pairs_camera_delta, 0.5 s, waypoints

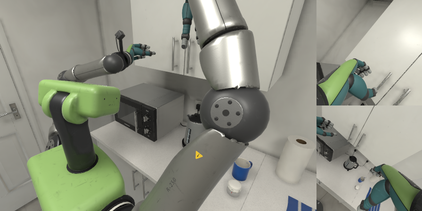R 99 -176 473, 1 90 43, 56 -36 74, 96, tips 15 -12 123, 21 106 124, 4 106 125, -13 107 122, -28 104 102. L -39 -255 790, 88 -13 45, 44 58 -69, 45, tips 15 -17 124, 21 -77 125, 4 -77 125, -12 -78 122, -27 -80 109. Camera 758, -1 -90 -43

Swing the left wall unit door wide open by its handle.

R: position x=+0 y=+0 z=+0 | L: position x=+50 y=+8 z=+25 rotation rx=+1.6 ry=+0.7 rz=-28.6 thumb thumb_x=+0 thumb_y=+0 thumb_z=+0 middle middle_x=+0 middle_y=+0 middle_z=+0 ring ring_x=+0 ring_y=+0 ring_z=+0 little little_x=+0 little_y=+0 little_z=+0
